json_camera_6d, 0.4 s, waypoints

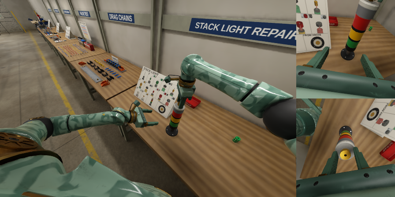R 171 24 530, 1 74 68, 6 -68 73, 40. L 29 112 594, 85 11 52, 34 64 -69, 84. Base. Camera 669, 0 -73 -68
{"right": {"position": [0.171, 0.024, 0.530], "rotation": [-0.998, -0.037, 0.051, 0.062, -0.677, 0.733], "gripper": 0.040}, "left": {"position": [0.029, 0.112, 0.594], "rotation": [0.406, -0.762, -0.504, 0.340, 0.638, -0.691], "gripper": 0.084}, "base": [0.000, 0.000, 0.000]}

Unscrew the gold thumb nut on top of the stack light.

{"right": {"position": [0.172, 0.023, 0.530], "rotation": [-0.560, -0.558, 0.613, 0.829, -0.386, 0.406], "gripper": 0.040}, "left": {"position": [0.029, 0.112, 0.593], "rotation": [0.406, -0.762, -0.504, 0.340, 0.638, -0.691], "gripper": 0.084}, "base": [0.000, 0.000, 0.000]}
